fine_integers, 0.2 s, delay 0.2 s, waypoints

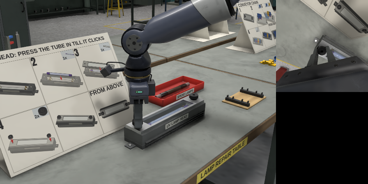R 604 -78 920, 0 0 -100, 14 -99 0, 29. Base. Camera 549 700 1316, 7 -93 -37, -100 -7 0
60417,-7763,92031,31306,2230,-13,2853,0,0,0

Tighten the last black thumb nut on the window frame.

60416,-7751,92251,31301,2268,-29,3953,40,36,-1
